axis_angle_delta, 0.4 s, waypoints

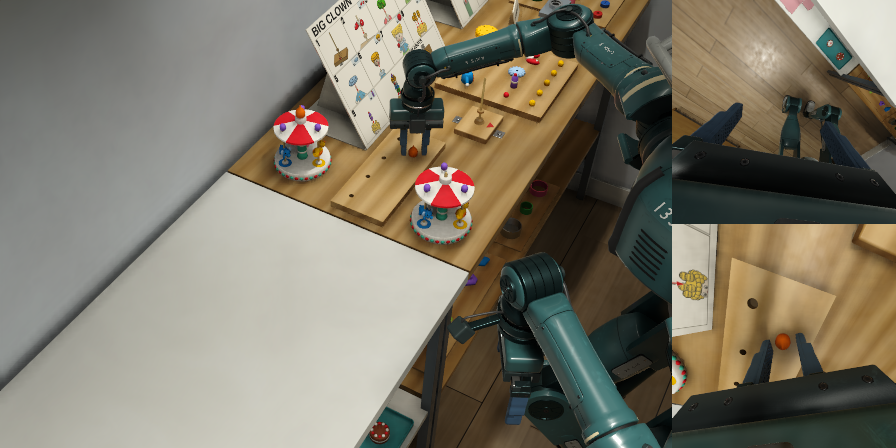R 449 -501 36, 0 0 -100, -100 -5 0, 33. L 340 240 242, 0 0 -100, 0 -100 0, 110. Base. Camera 541 959 1261, 4 -71 -71, -100 -5 -1

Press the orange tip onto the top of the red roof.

right position: 0.0 0.0 -0.3; rotation: -0.04 -0.99 0.14 0.1; gripper: 0.0
left position: 0.0 0.0 0.0
base: 0.0 0.0 0.0
